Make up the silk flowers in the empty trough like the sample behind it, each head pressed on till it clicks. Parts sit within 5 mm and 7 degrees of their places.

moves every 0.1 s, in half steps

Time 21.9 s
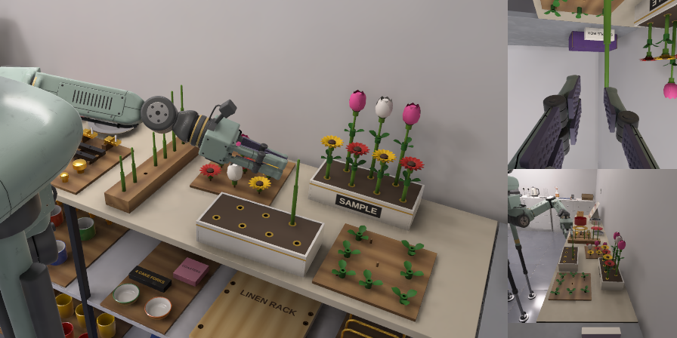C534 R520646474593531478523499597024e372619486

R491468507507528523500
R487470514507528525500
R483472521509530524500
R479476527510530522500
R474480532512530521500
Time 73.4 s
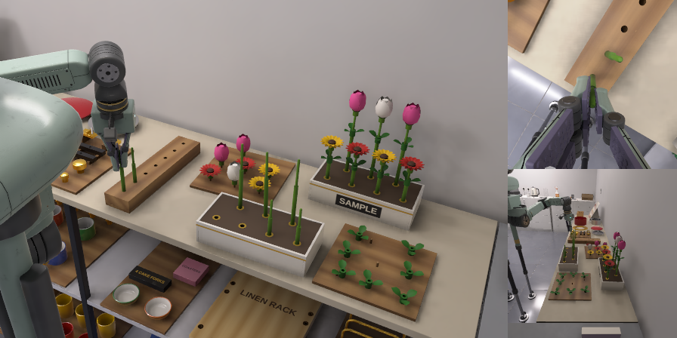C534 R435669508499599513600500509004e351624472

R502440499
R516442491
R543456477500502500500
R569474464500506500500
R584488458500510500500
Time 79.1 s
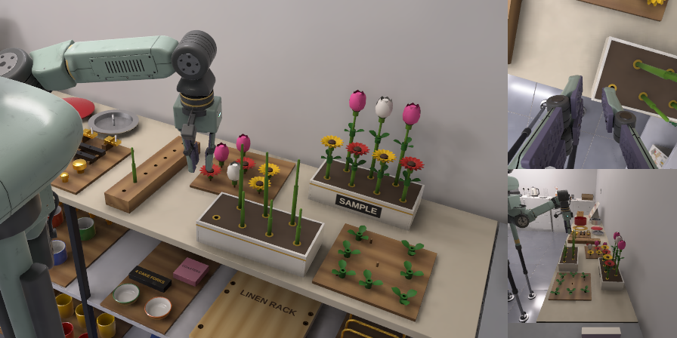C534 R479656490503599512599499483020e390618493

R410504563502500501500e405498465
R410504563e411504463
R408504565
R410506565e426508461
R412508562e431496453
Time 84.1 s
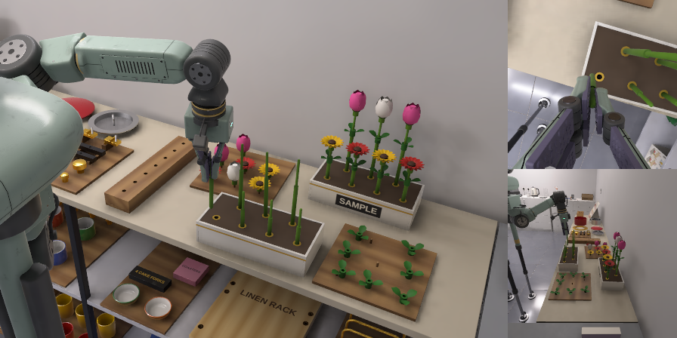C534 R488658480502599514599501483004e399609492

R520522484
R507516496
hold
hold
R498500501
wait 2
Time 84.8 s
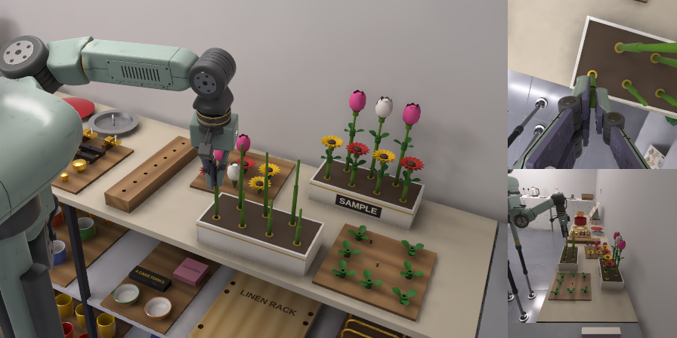C534 R490661479502599513599500483004e401610492

hold
R500502500
R500504500
R500508500
R500510500
R500510500
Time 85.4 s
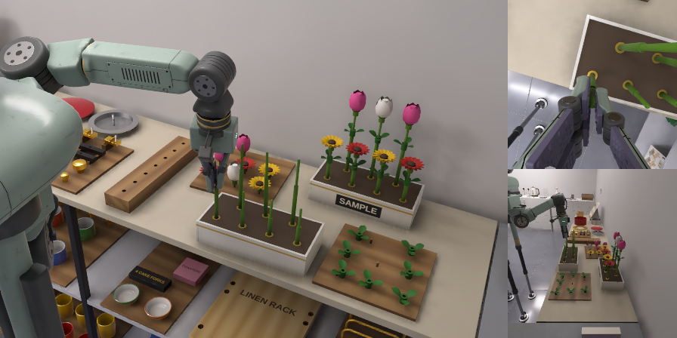C534 R490662479502599513599500483004e401610493

R500510500
R500510500
hold
hold
hold
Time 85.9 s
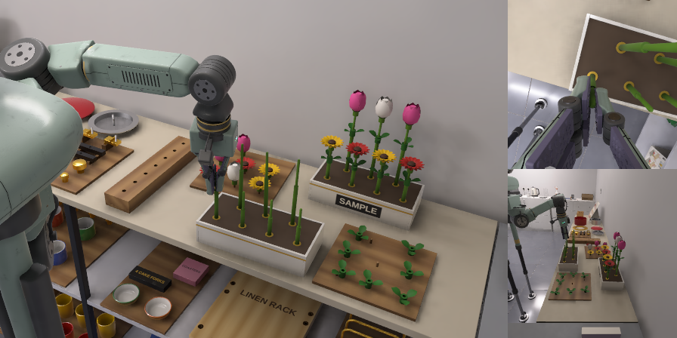C534 R490664479502599513599500483004e401611493

R500516500
R500532500
R500532500
R500522500
R500512500499500498500
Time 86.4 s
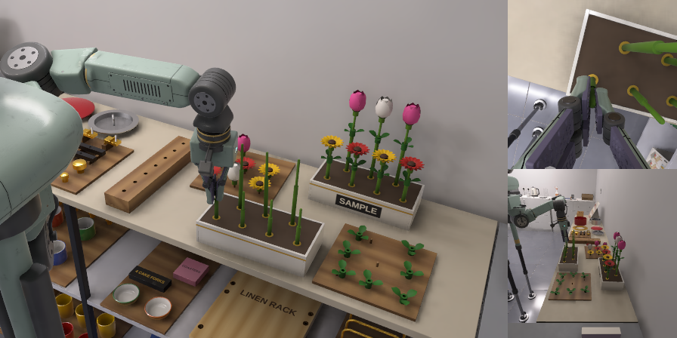C534 R490670479502599513599500483004e401614494

R500506500499500498514
hold
hold
hold
hold
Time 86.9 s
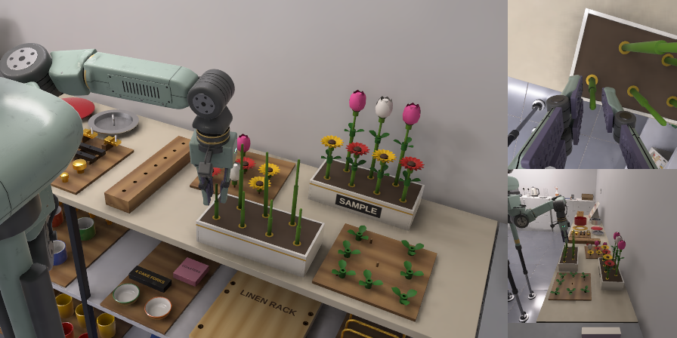C534 R490671479503599513599499483020e401614494

hold
hold
R500498500
R500490500
R500474500
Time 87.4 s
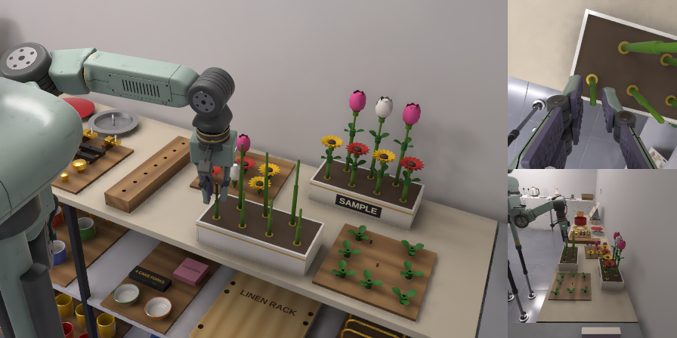C534 R490669479503599513599499483020e401614494

R500458500
R505448496
R514446492
R541460476496500501500
R568476460494500502518e584494503
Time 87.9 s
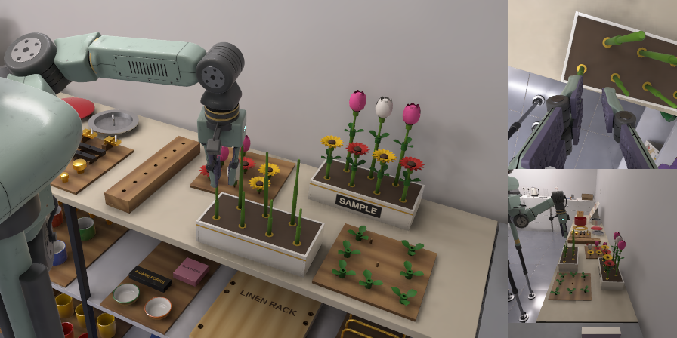C534 R496657475503599511599499483020e406608492

R586492451494500502500e604502502
R593502447494500502540
R593504447494500502540
R595504446492500500540
R593506447492500500540
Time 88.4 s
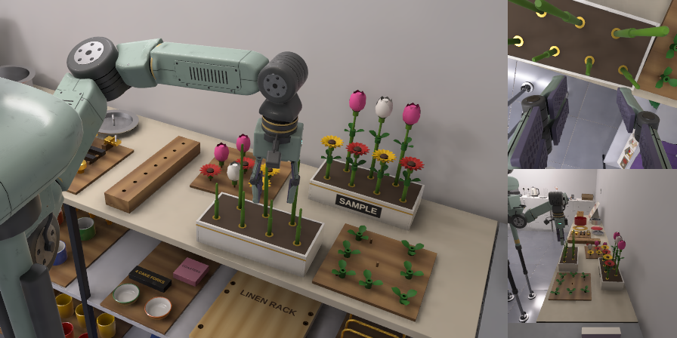C534 R521657461500600505599500483056e434608490

R591506447494500500540
R591504447494500500540
R586504451496500499536
R568504462498500499500
R547504474
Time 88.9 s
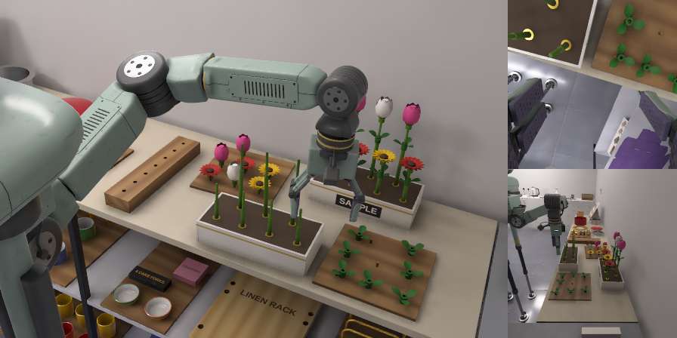C534 R543658449499600500599501483100e458611481

R524502489
R510500497499500498500
hold
R500500500
hold
B501495500
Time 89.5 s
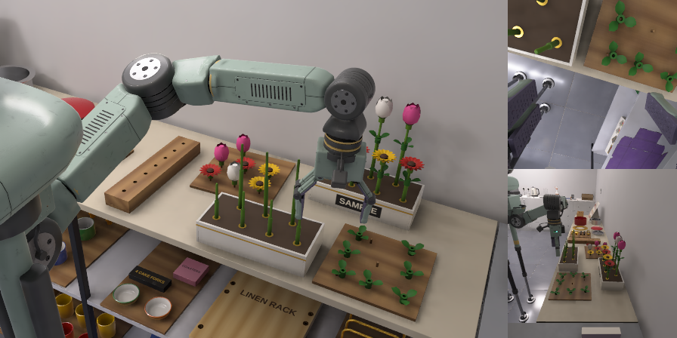C534 R545658448500600500599500483105e461611479

B502487500
B504478500
B506470500
B506466500
B506464500
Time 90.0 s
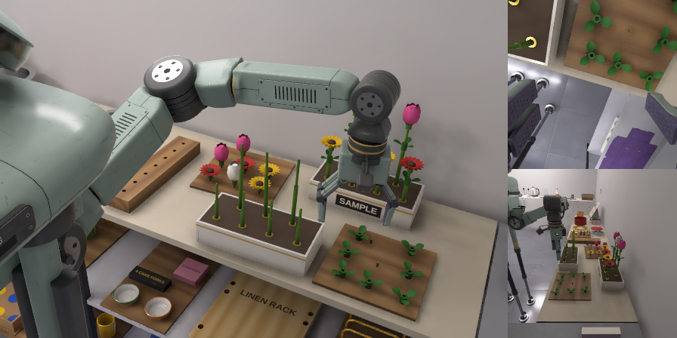C534 R557658446500600500599500483105e473611477

B506465500
B506469500
B505477500
B503485501
B501493501
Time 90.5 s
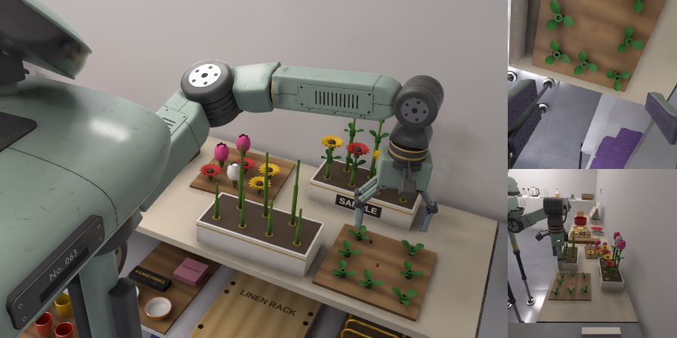C534 R572658443500600500599500483105e488611474

hold
hold
hold
hold
hold
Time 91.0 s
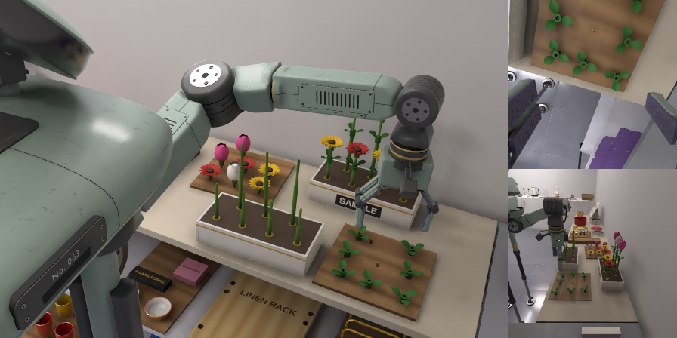C534 R572658443500600500599500483105e488611474

hold
R492520517500506500500
R483542536500512500472
R475562553500520500500
R472574564500528500460
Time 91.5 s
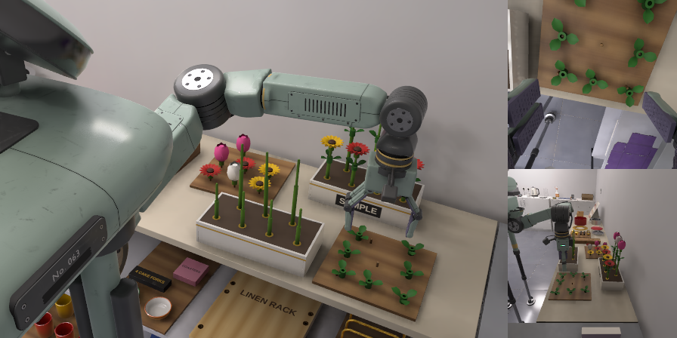C534 R568668451500600500596500472097e484616479

R469576567500530500460
R470574564500528500460
R477558550500520500467
R485540533500512500500
R492518515
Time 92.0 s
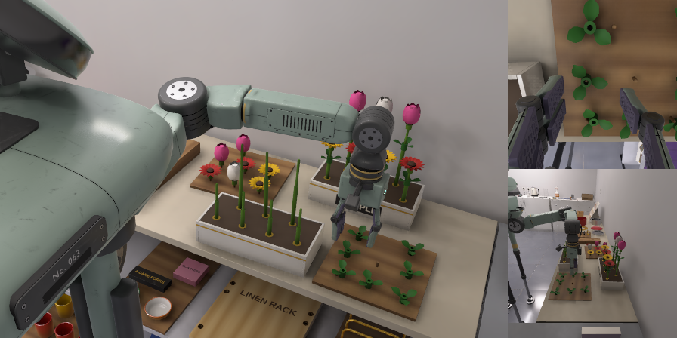C534 R562684465500600500589500454053e474626487

hold
hold
hold
R501520502
R501540502
R500540500
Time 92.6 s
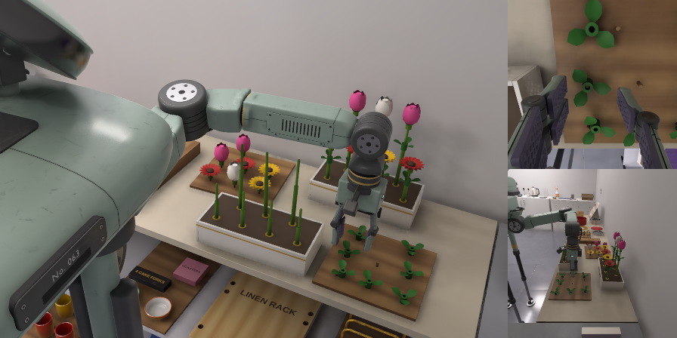C534 R562688465500600500589500454052e474628488

R500526500
R500512500
R500508500
hold
hold
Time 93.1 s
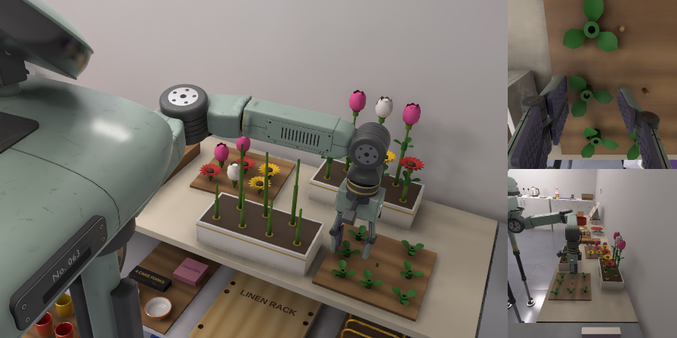C534 R562692465500600500589500454052e474630488

R500500500500500500488
hold
hold
hold
hold
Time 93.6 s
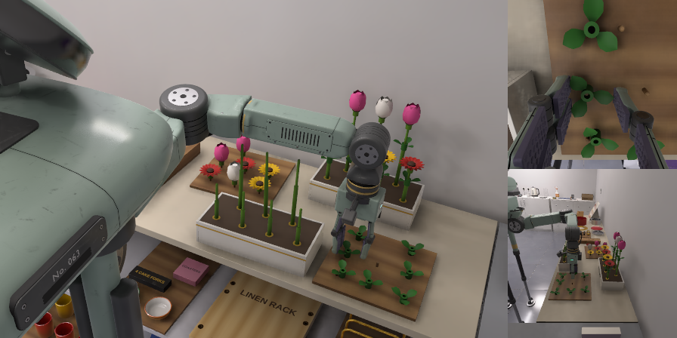C534 R562692465500600500589500454044e474630488

hold
R500500500500500500495
R500496500
R500490500
R498472501
R497450497
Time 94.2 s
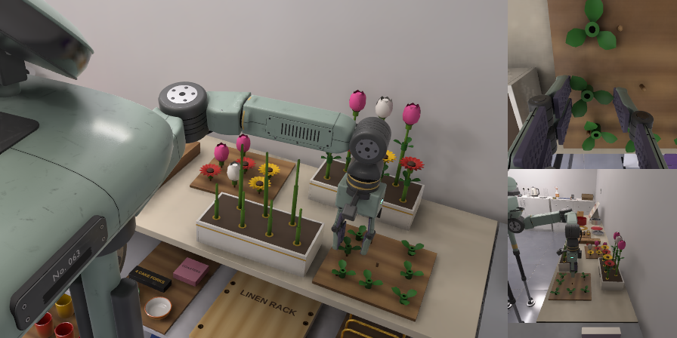C534 R562688465500600500589500454044e474628488

R484426482500498500500
R470414467
R453414457501496502500
R438422457499496502500
R427428477
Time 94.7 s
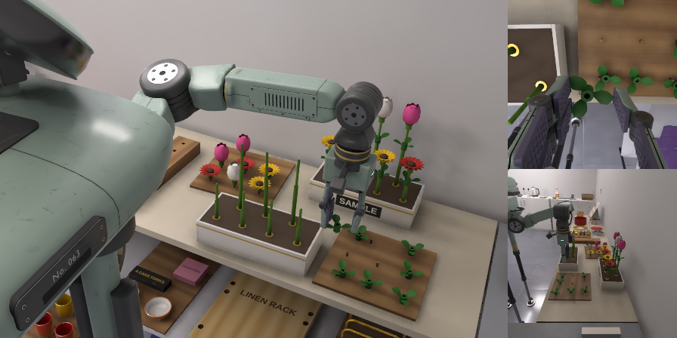C534 R550666455500600501590500456044e467617487

R423430499498498501500
R426440519
R438458530499498502500
R459486524
R479510514
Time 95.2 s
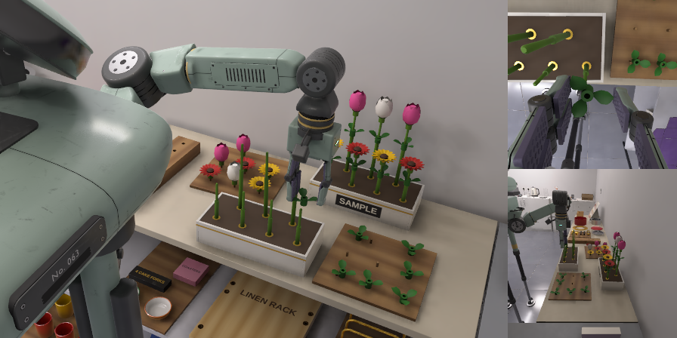C534 R534655460500600500591500458044e451612488

R493514506
hold
R500500500
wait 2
R500502500
R500504500
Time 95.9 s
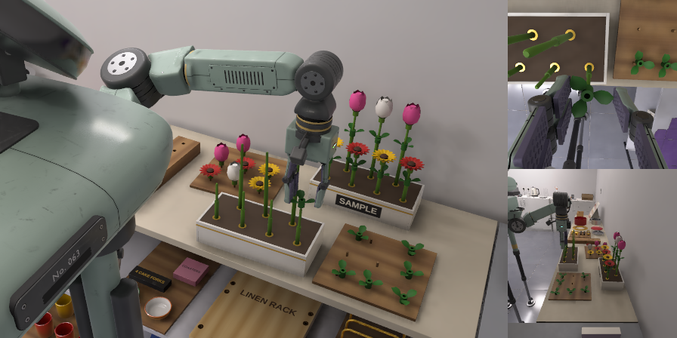C534 R534656460500600500591500458044e450613489

R500506500
R500508500
R500510500
R500512500
hold
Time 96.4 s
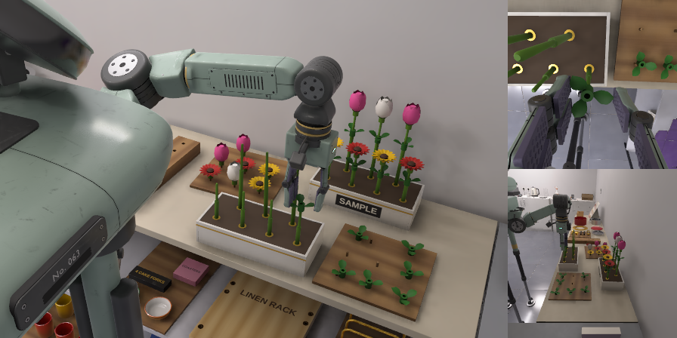C534 R534659460500600500591500458044e450614489

hold
hold
R500524500
R500548500499500498500
R500546500
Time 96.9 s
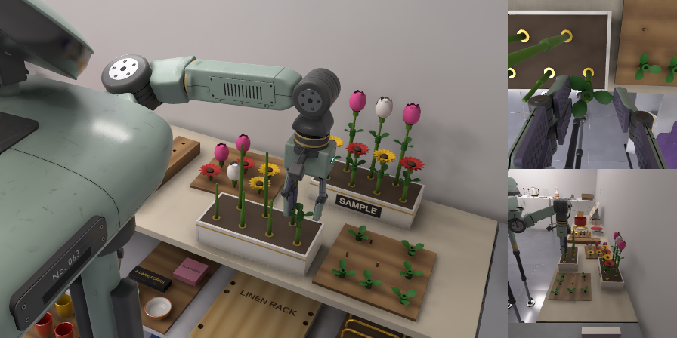C534 R534665461500600500591500458044e449616490

R498530501
R499518498
R500510500500500500510
R500502500500500500508
R500500500
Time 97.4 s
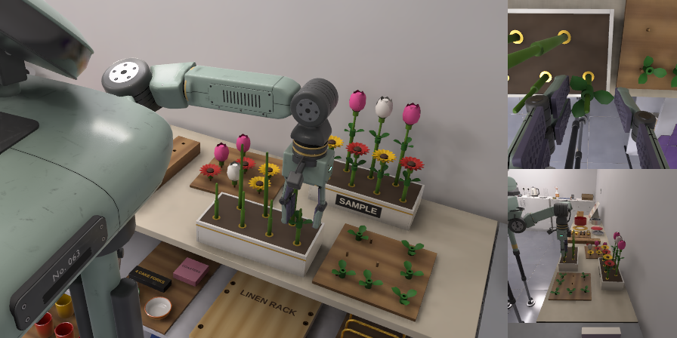C534 R534669460501600500591499458050e449619491

hold
hold
R500496500
R500490500
R500472500
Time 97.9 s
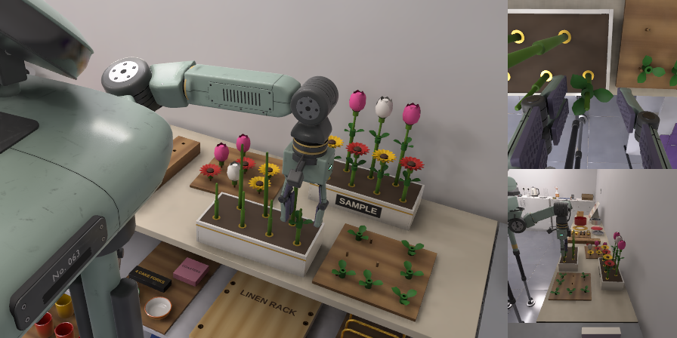C534 R534667460501600499591499458052e449618491

R502452499500504500500
R514440498500512500500
R528444496501520502500
R551474496501526502500
R570514497500530500500
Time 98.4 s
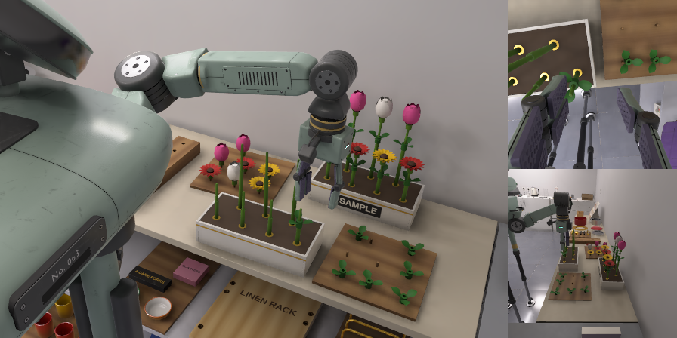C534 R542656460500600499583500444052e456614488

R578550505500532500500
R581566514502536499500
R579574530501538498500
R571572544501538498500
R562572557502536499500
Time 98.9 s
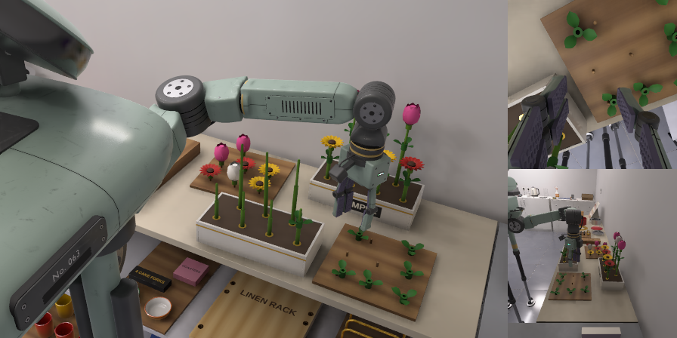C534 R562674468499600500559500419052e474625487

R553566562501532498500
R538552554501522498500
R524534541501512498500
R512518521
hold
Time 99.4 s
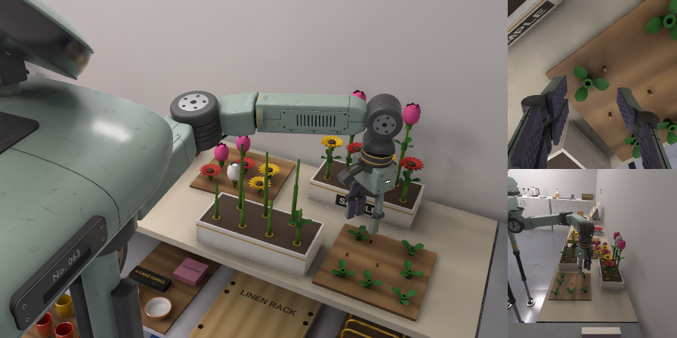C534 R570684478500600500546500411052e480632486

hold
hold
R501520502
R501540502
R498540501
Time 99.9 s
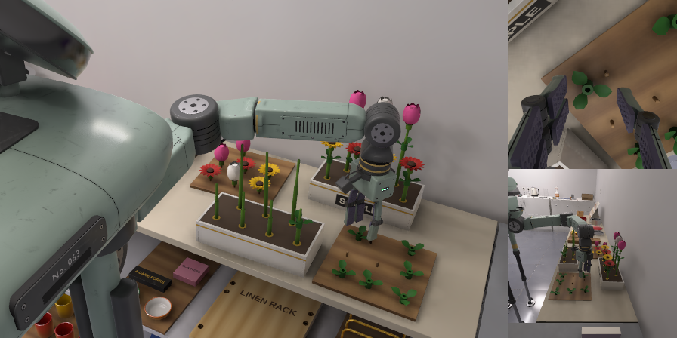C534 R570689478500600500546500411052e480634486

R500524500
R500514500
R500508500
R500504500
hold
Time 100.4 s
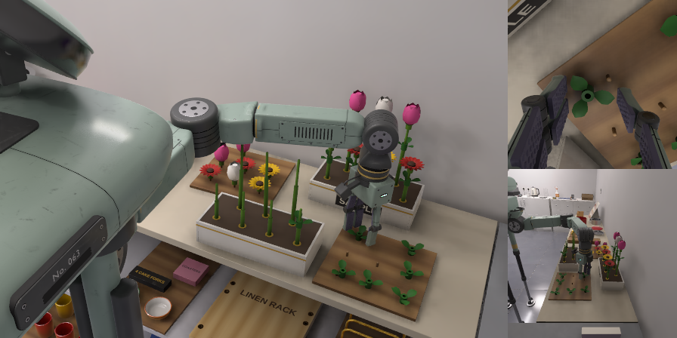C534 R570692478500600500547500411052e479636487

R500500500500500500488
hold
hold
hold
hold
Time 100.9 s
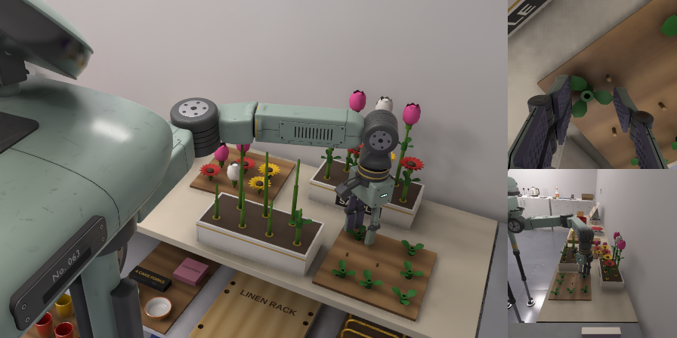C534 R570692478500600500547500411044e479636487

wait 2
R500496500
R500490500
R499474498
R499458498500496500500
R496432495501490502500
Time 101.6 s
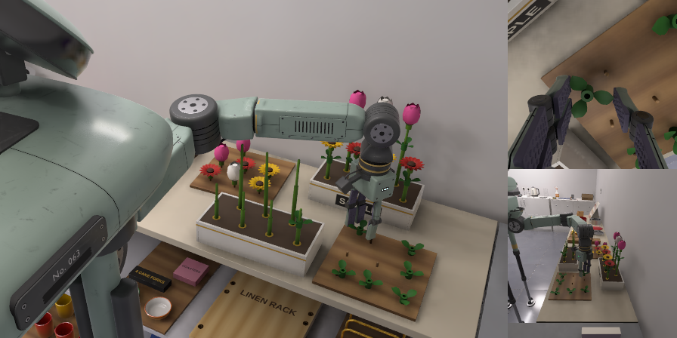C534 R570687478501600500548500412044e479633486

R492410488501484502500
R483404469500478500500
R472412454498474501500
R458434441499474502500
R447454430499474502500
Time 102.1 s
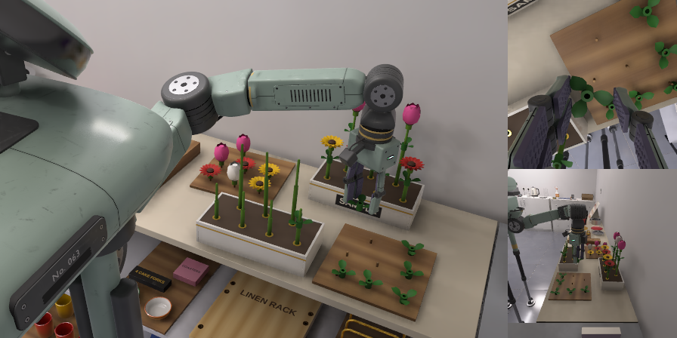C534 R564664468500600500564500424044e476621485

R432468430500474500500
R419474440498472501500
R409476464499472502500
R402476490499472502500e415476514
R401478518498474501500e402482513
